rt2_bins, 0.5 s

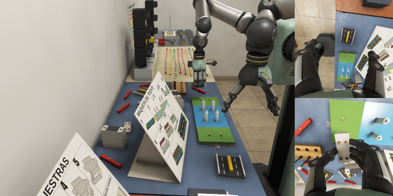R 389 -167 123, 0 0 -100, -2 100 0, 27, tips 0 -24 145, 23 21 146, 0 21 146, -23 20 146. L 349 400 266, 0 0 -100, 100 -8 0, 126, tips 0 76 145, 23 -74 147, 0 -74 147, -23 -74 147. Base. Camera 676 1082 636, -1 -90 -43, -100 2 -3

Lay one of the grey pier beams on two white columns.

0 110 184 128 128 128 104 229 128 128 128 128 128 128 128 128 128 128 128 128 128 128 128 128 128 128 0 128 128 128 128 128 128 128 128 128 128 128 128 128 128 128
